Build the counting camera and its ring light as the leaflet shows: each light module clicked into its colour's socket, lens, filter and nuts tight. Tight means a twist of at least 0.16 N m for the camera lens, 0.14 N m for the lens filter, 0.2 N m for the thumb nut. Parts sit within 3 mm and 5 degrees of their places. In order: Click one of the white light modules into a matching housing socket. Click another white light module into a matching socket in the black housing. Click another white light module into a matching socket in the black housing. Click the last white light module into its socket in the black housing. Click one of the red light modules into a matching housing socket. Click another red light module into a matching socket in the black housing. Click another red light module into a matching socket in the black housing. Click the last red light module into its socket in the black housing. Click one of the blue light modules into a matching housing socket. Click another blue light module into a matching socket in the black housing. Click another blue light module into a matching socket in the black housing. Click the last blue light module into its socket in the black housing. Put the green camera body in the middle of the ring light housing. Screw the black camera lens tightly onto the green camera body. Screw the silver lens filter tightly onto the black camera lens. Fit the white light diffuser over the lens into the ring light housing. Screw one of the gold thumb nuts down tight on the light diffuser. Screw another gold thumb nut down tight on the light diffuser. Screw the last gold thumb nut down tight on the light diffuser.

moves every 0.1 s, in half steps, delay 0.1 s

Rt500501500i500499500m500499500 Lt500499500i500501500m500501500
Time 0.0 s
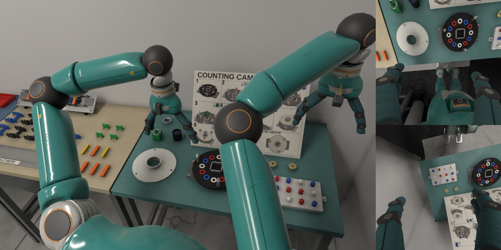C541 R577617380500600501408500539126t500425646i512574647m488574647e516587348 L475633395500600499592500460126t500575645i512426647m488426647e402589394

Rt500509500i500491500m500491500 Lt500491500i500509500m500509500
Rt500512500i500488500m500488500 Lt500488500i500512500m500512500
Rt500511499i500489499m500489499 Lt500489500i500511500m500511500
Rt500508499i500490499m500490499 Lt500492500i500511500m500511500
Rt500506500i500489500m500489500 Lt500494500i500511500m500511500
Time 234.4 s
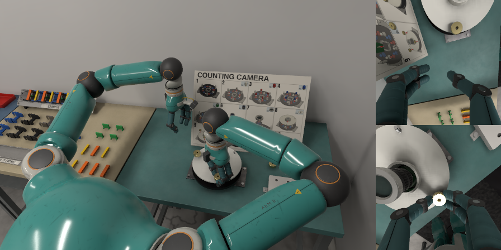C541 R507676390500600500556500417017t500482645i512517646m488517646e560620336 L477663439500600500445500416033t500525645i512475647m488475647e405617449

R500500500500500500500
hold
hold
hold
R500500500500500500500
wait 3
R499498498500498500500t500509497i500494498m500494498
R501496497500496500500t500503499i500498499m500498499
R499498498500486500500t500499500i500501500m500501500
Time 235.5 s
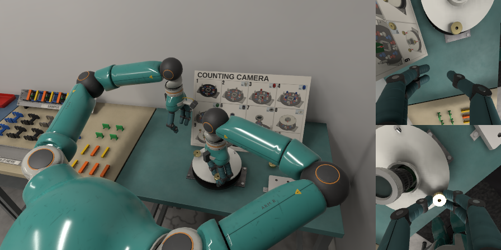C541 R507676389500600500556500417018t500482646i512517646m488517646e560620336 L477663439500600500445500416033t500525645i512475647m488475647e405617449

R499500498500472500500t500498500i500502500m500502500
R499500498500454500500t500497500i500503500m500504500
R499500498500446500500t500496500i500504500m500505500
R499502498500464500500t500495499i500505500
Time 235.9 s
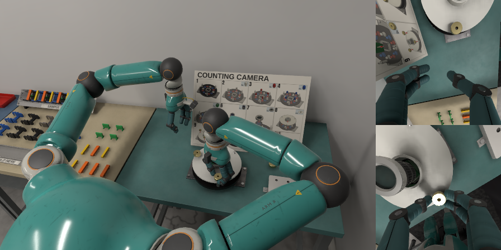C541 R507676389500600500575500434024t500479646i512520647m488520646e560621336 L477663439500600500445500416033t500525645i512475647m488475647e405617449

R500500500500486500500t500497499i500503500m500503500
hold
hold
R521504503e505512490 Le503508501
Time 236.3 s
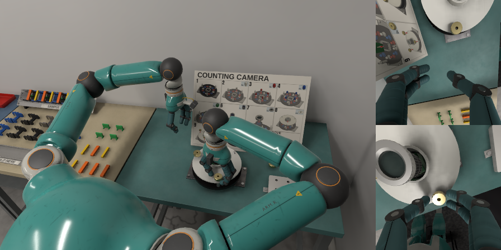C541 R507676389500600500582500443031t500475645i512524647m488523646e560622336 L477663439500600500445500416033t500525645i512475647m488475647e405617449

R543508504
R547506496
R541498486t500503500
R530500476t500506499
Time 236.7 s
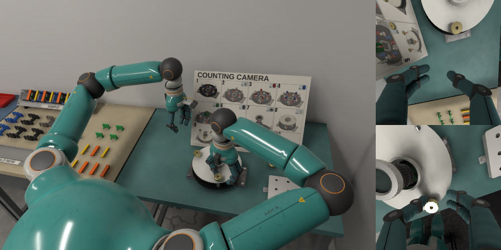C541 R514677390500600501582501443037t500469646i512524647m488524646e562624330 L477662439500600500445500416033t500526645i512475647m488475647e405618450

R518502468t500508499
R498502463t500508499
R483500468
R470500479
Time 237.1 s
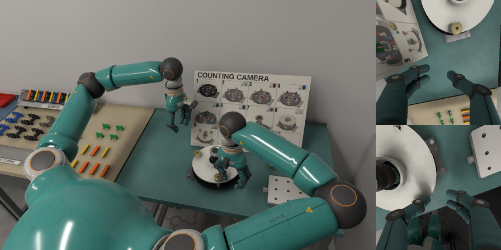C541 R517677384500600500582500443028t500479645i512524647m488524646e564623324 L477663439500600500445500416033t500526645i512475647m488475647e405618449

R463502490
R458502505t500495501
R461502517t500491502
R474500530t500488503 L499500503500498500500
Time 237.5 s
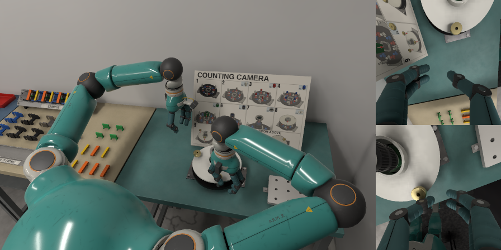C541 R510677381500600500582500443021t500485643i512524647m488524646e562623329 L477663439500600500445500416033t500526645i512475647m488475647e405619449

R488500538t500487503
R509502537t500490502 L501502502500500500500
R524502527t500495501
R532500513t500501500e505498490
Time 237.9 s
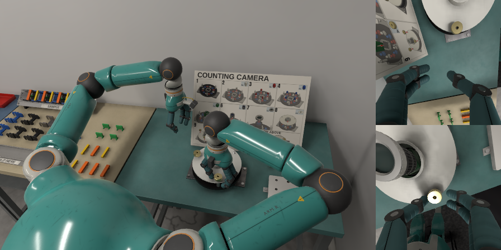C541 R509677388500600500582500443036t500471646i512524647m488524646e561624334 L477663439500600500446500416033t500526645i512475647m488475647e405619450

R536500501t500503499e507494477
R536500489t500506499
R531502478t500508499
R518502468t500510498
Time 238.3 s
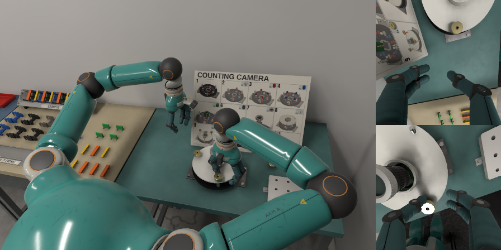C541 R516677389500600501582500443038t500468647i512524647m488524646e563623328 L477663439500600500446500416033t500526645i512475647m488475647e405618450

R500500462t500509498
R482498471
R471500480t500501500
R462502493t500497501
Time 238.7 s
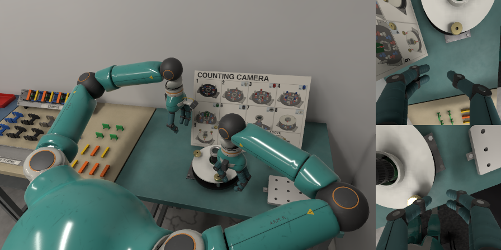C541 R516677382500600500582500443026t500481644i512524647m488524646e564623324 L477663439500600500446500416033t500526645i512475647m488475647e405618449

R458502505t500495502
R462502519t500491502
R472500531t500488503
R490500537t500488503
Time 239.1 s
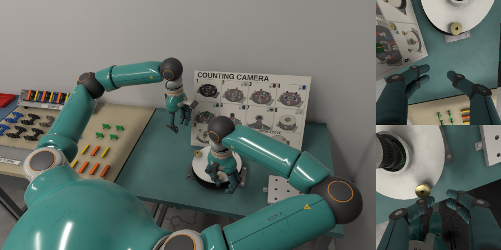C541 R508677383500600500582500443025t500482644i512524647m488524646e562623331 L477663439500600500446500416033t500526645i512475647m488475647e405618449

R509500537t500490502
R523502526
R533500515t500499500
R536500501t500503500
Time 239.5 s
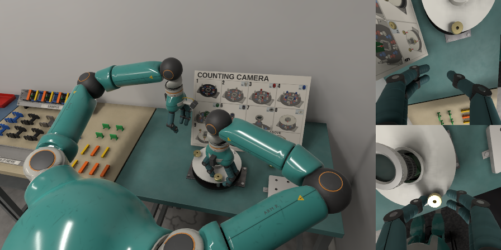C541 R511677389500600500582500443037t500469646i512524647m488524646e561624333 L477663439500600500446500416033t500526645i512475647m488475647e405618450

R536500489t500506499e510496470
R529500479t500509499e510492463
R518502468t500510498
R498502463t500509498
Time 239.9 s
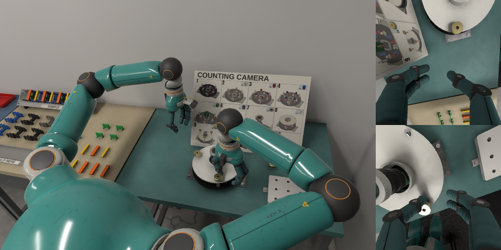C541 R518677387500600500582500442034t500472646i512524647m488524646e563623326 L477663439500600500446500416033t500526645i512475647m488475647e405619450

R483498468
R471498480
R461500491
R460502504t500496501
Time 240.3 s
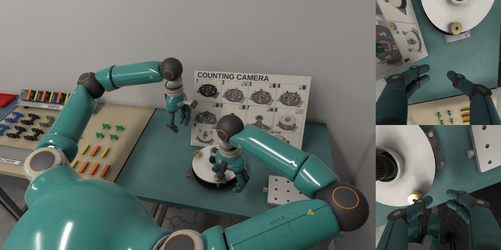C541 R514677382500600500582500443024t500482643i512524647m488524646e563623326 L477663439500600500446500416033t500525645i512475647m488475647e405619449

R461502517t500492502
R474500530t500488504
R488500538t500486504
R510500539t500489503
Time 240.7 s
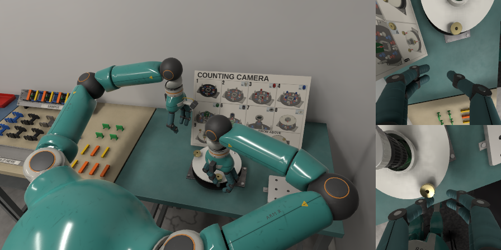C541 R507677384500600500583500444029t500478645i512524647m488524646e561623333 L477663439500600500446500416033t500526645i512475647m488475647e405619449

R524502530t500495501
R532500513t500501500
R536500501t500503499
R536500489t500506499
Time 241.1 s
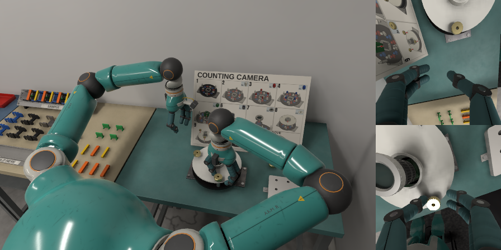C541 R512677390500600500582500443038t500469647i512524647m488524646e562624332 L477663439500600500446500416033t500526645i512475647m488475647e405619450

R531502478t500508498
R518502468t500510498e508490464
R500500462t500509498
R482498467t500505499
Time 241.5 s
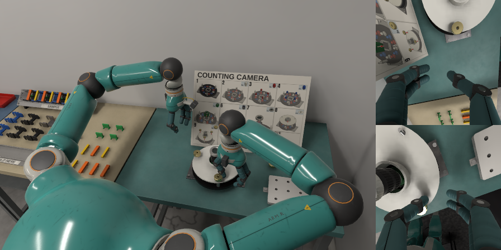C541 R518677386500600500582500442030t500476645i512524647m488524646e564623325 L477663439500600500446500416033t500525645i512475647m488475647e405619450

R470500479t500501500
R462502493t500498501
R461500505t500495501
R464500518t500492502
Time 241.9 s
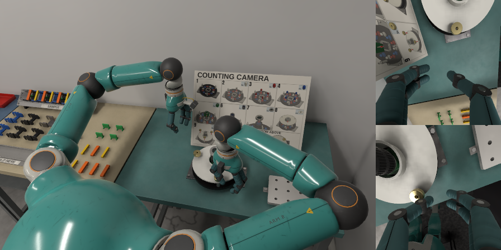C541 R512677381500600500582500443022t500484643i512524647m488524646e563623327 L477663439500600500446500416033t500526645i512475647m488475647e405619449

R472500531t500488503
R483500544t500487503
R495500548t500489502
R498502527t500496501
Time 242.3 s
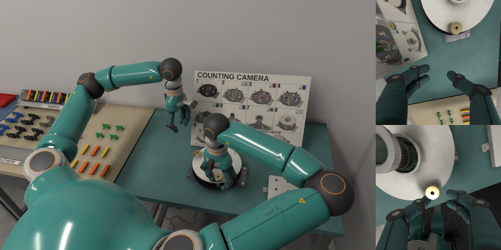C541 R507677388500600500582500443033t500473646i512524647m488524646e560623336 L477663439500600500446500416033t500526645i512475647m488475647e405619450

R498500508t500502500
Rt500504500
hold
R504500500
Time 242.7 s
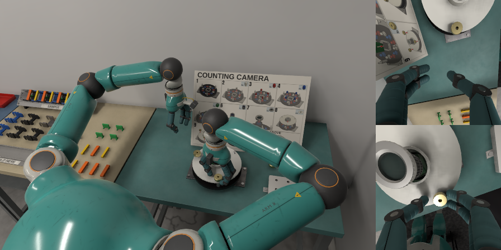C541 R507677390500600500582500443033t500474646i512524647m488524646e560624337 L477663439500600500446500416033t500526645i512475647m488475647e405619450

R522500498
R541502498
R543502494
R539500487t500503499
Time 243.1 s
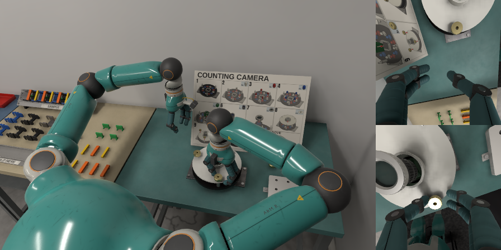C541 R512677390500600500582500443036t500471647i512524647m488524646e562624332 L477663439500600500446500416033t500526645i512475647m488475647e405619450

R531500478t500507498
R520502468t500509498
R503502463t500509498
R485500465
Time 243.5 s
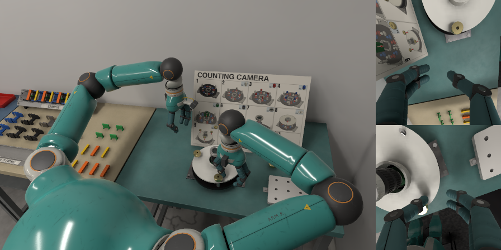C541 R518677386500600501582500442031t500475645i512524647m488524646e564624325 L477663439500600500446500416033t500526645i512475647m488475647e405619450

R472500477e497488499
R463500490t500499500e493488516
R462500503t500497501e494500528
R464500513t500493502e490504537
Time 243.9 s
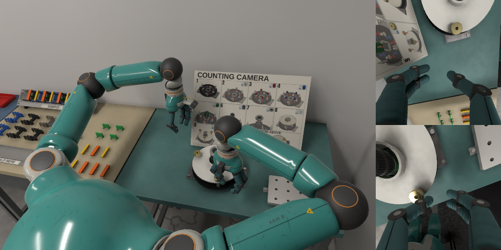C541 R512677381500600500582500443024t500483643i512524647m488524646e563622327 L477663439500600500446500416033t500526645i512475647m488475647e405618449

R472500527t500491503e490502537
R484500536t500489503
R504500537t500490502
R520502532t500494501
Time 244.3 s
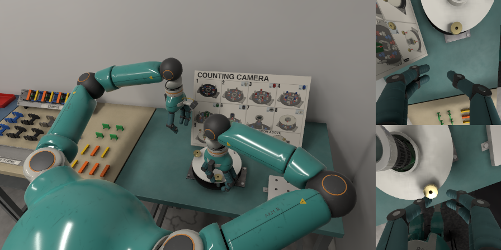C541 R507677386500600500582500443032t500474646i512524647m488524646e561623334 L477663439500600500446500416033t500526645i512475647m488475647e405619450

R529502517
R535500507
R536498494t500503500
R533500482t500505499
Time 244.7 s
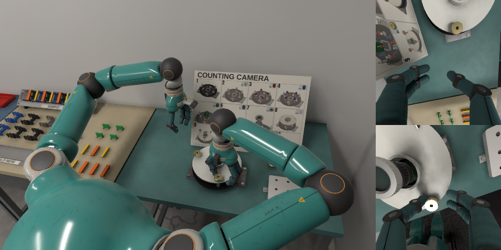C541 R514677390500600500582500443039t500467647i512524647m488524646e562624331 L477663439500600500446500416033t500526645i512475647m488475647e405619450

R523500472t500508499
R508500464t500510498
R489500464t500509498
R472500466t500507498
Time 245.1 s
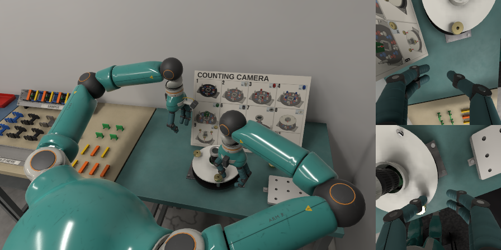C541 R518677385500600500581500442032t500475645i512524647m488524646e564623325 L477663439500600500446500416033t500526645i512475647m488475647e405619450

R463500483
R461502498t500499500
R462500512t500496501
R466500521t500493503
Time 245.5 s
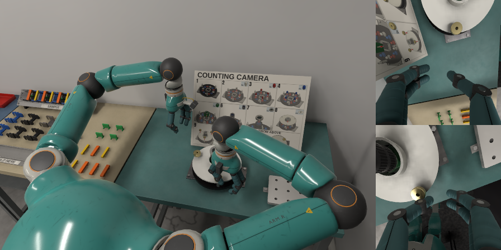C541 R511677381500600500582500443023t500484643i512524647m488524646e563623328 L477663439500600500446500416033t500526645i512475647m488475647e405619449

R470500524t500490504e487496536
R474502519t500490503e489496531
R485500517e490498522
R497500521t500499500e494502518
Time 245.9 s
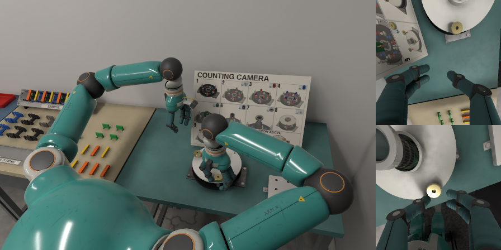C541 R505677385500600500582500443032t500474646i512524647m488524646e560623335 L477663439500600500446500416033t500526645i512475647m488475647e405618450

R508500524t500501499e496500509
R513500520 L500498500
R510500513
R505500504
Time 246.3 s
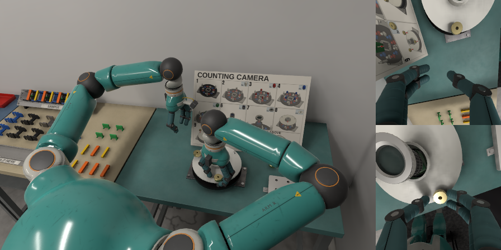C541 R507677389500600500582500443032t500474645i512524647m488524646e560623336 L477663439500600500446500416033t500525645i512475647m488475647e405618449

hold
hold
R500500500500480500500
R499500498500454500500
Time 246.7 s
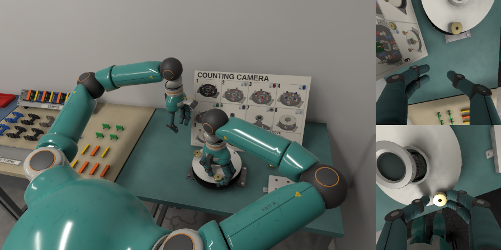C541 R507677390500600500585500448032t500475645i512524647m488524646e560623336 L477663439500600500446500416033t500526645i512475647m488475647e405618449

R499500498500428500500
R499500498500408500500
R501500497500398500500
R501500497499396498500e499506503
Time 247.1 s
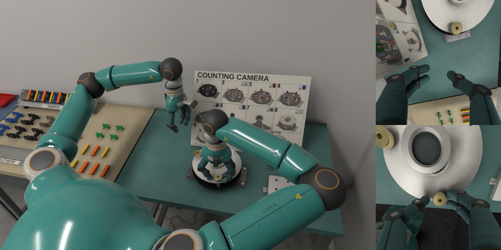C541 R507677389500600500600500508032t500475645i512524647m488524646e560626337 L477663439500600500446500416033t500526645i512475647m488475647e405618449

R500500500500396500500
R500500500500404500500
R502500499500438500500
hold
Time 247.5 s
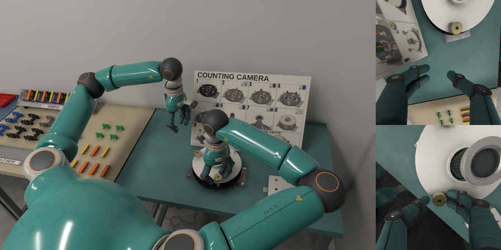C541 R507677389500600500575500566032t500475645i512524647m488524646e560628337 L477663439500600500446500416033t500526645i512475647m488475647e405618449

hold
hold
Rt500504500i500495500m500495500
hold
R500500500500502500500t500504500i500495500m500495500
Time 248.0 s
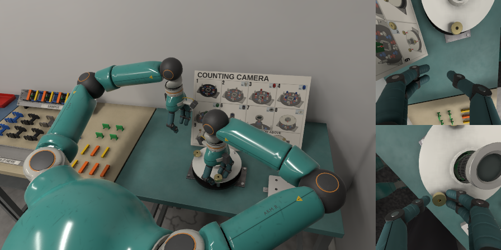C541 R507677389500600500574500567026t500477645i512521647m488520646e560628337 L477663439500600500446500416033t500526645i512475647m488475647e405618449

R500500500500506500500t500504500i500495500m500495500
R500500500500522500500t500504500i500495500m500495500
R498500501500542500500t500504500i500494500m500501500
R498500501500568500500t500502499i500498499m500497499e497488502
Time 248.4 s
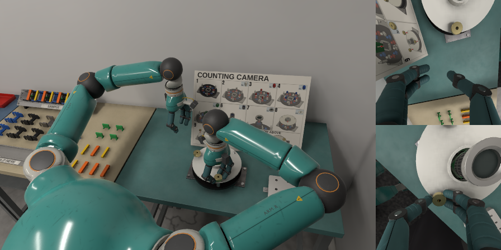C541 R507677389500600500584500554020t500480646i512517647m488518647e560627337 L477663439500600500446500416033t500526645i512475647m488475647e405618449

R498500501500590500500t500506498i500495498m500493498
R500500500500600500500t500508497i500494497m500490497
R499500498500602500500t500509497i500493497m500489496
R499500498501602502500t500509496i500493497m500489496e500484496
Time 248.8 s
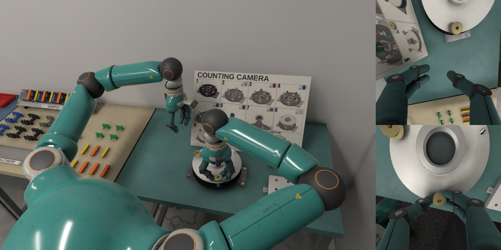C541 R507677390501600500599500487017t500482645i512515646m488518647e560625337 L477663439500600500446500416033t500526645i512475647m488475647e405618449

R499500498501602502500t500510496i500492497m500488496
R499500498500604500500
R497500499500596500500
R497500499500560500500
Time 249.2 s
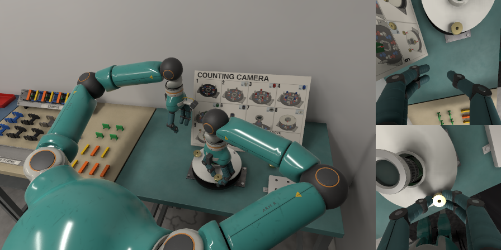C541 R507677390501600500564500423017t500482645i512515646m488518647e560623336 L477663439500600500446500416033t500526645i512475647m488475647e405618449

R496500498501522502500
hold
hold
R500500500500500500500
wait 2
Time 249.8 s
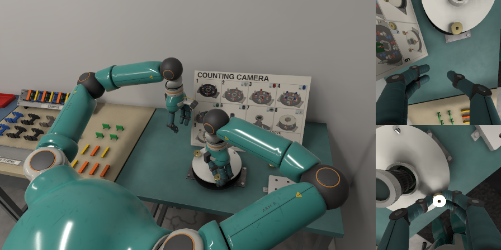C541 R508677390500600500556500417017t500482645i512515646m488518647e560623336 L477663439500600500446500416033t500526645i512475647m488475647e405618449

hold
R500500500
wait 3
R497500499t500507497i500495498m500492497
R494500499500496500500t500502499i500499499m500498499
R494500499500478500500t500499500i500501500m500501500
R494500499500456500500t500498500i500502500m500502500
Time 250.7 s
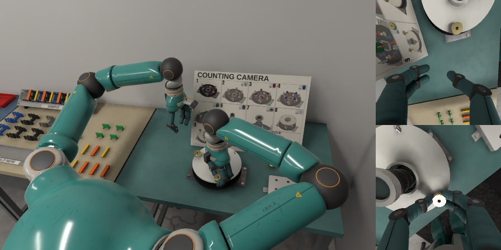C541 R507677390500600500561500421019t500481645i512516646m488519647e560623336 L477663439500600500446500416033t500526645i512475647m488475647e405618449

R496500498500430500500t500497500i500503500m500503500
R499500498500408500500t500496500i500504500m500505500
R499500498499398498500i500505500
R499500498499398498500t500497501i500505500e499504503
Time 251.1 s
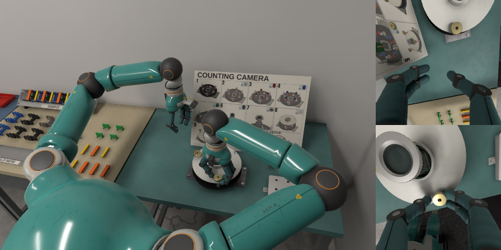C541 R507677389500600501596500471028t500477645i512521646m488523647e560625337 L477663439500600500446500416033t500526645i512475647m488475647e405618449

R500500500498398501500i500503500m500501500
R500498500498398501500i500501500
R501500497500398500500
R501500497500404500500
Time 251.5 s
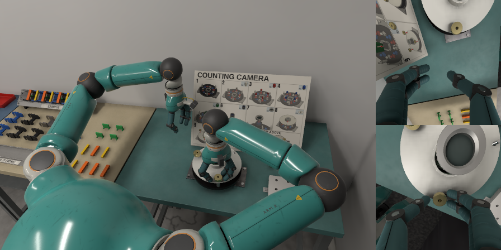C541 R507677389500600500589500545032t500475646i512524646m488524647e560627337 L477663439500600500446500416033t500526645i512475647m488475647e405618449

R500500500500438500500
hold
hold
hold
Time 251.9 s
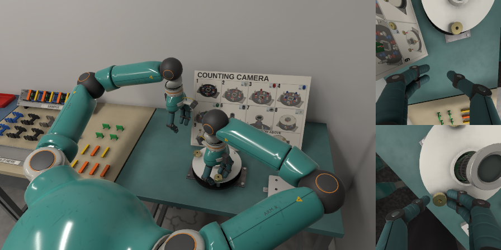C541 R507677389500600500574500567032t500475646i512524646m488524647e560628337 L477663439500600500446500416033t500526645i512475647m488475647e405618449

Rt500505500i500495500m500495500
hold
Rt500505500i500495500m500495500
Rt500505500i500495500m500495500
Rt500505500i500495500m500499500
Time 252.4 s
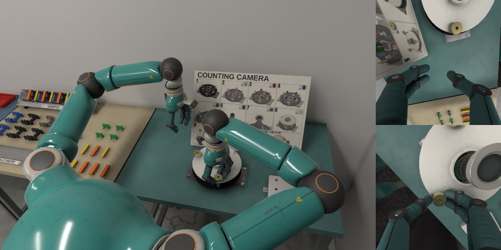C541 R507677389500600500574500567020t500481646i512518647m488520647e560628337 L477663439500600500446500416033t500526645i512475647m488475647e405618449

Rt500501500i500495500
Rt500506498i500496499m500494498
Rt500516493i500490496m500486495
Rt500520491i500486494m500483494
hold
R502500499500506500500m500484494
R502500499500518500500t500521490i500485494m500482493e499492498
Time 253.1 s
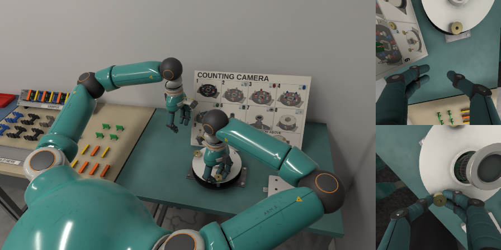C541 R507677389500600500575500567017t500483645i512516646m488518647e560628337 L477663439500600500446500416033t500526645i512475647m488475647e405618449

R500500500500534500500t500524488i500483493m500480492
R500500500500550500500t500526487i500482492m500478491
R500500500500560500500
R500498500500562500500
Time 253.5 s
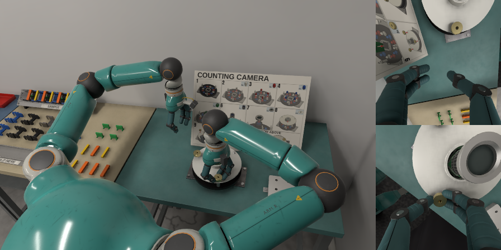C541 R507677389500600500590500543015t500484645i512515646m488518646e560627337 L477663439500600500446500416033t500526645i512475647m488475647e405618449

R502498499500562500500
R502498499500562500500e499488498
R501498497500562500500
R501498497500564500500
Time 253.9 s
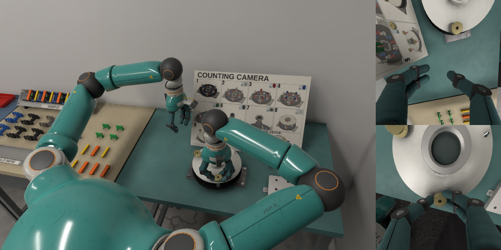C541 R507677390500600500600500500015t500484645i512515646m488518647e560626337 L477663439500600500446500416033t500526645i512475647m488475647e405619450

R501498497500554500500
R500500496500538500500
R500500496500528500500
R499500498500490500500
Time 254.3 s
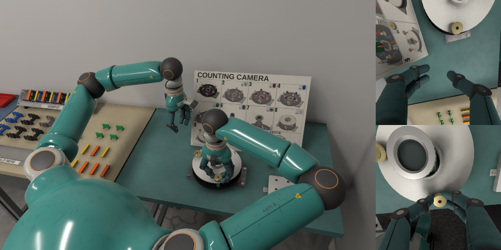C541 R507677390501600501594500467015t500484645i512514646m488519647e560625337 L477663439500600500446500416033t500526645i512475647m488475647e405618449

hold
hold
hold
hold
Rt500513495i500492497m500488496 L498486501
